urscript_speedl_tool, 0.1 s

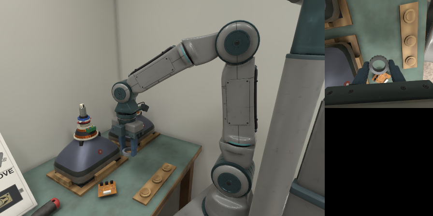R -118 375 587, 0 100 0, 82 0 -57, 45. Camera 1247, 1 33 94, 100 -2 0

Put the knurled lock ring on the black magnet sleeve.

speedl(in_tool([-0.017, -0.049, -0.117, 0.00, 0.00, -0.51]), a=5)
rq_move(170)
